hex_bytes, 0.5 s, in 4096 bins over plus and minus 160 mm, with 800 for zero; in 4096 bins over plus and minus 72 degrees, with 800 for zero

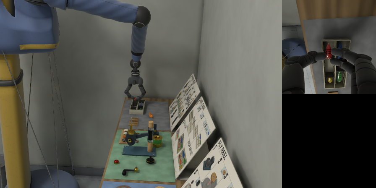R -16 762 2175, 3 100 0, 99 -3 -16, 11, tips 0 -19 158, 15 15 160, -15 14 160. Camera 811, 1 32 95, 100 -3 0

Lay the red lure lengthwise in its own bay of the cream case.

7EC82087E8038027F2FFF8008008008008008008007FC7F0
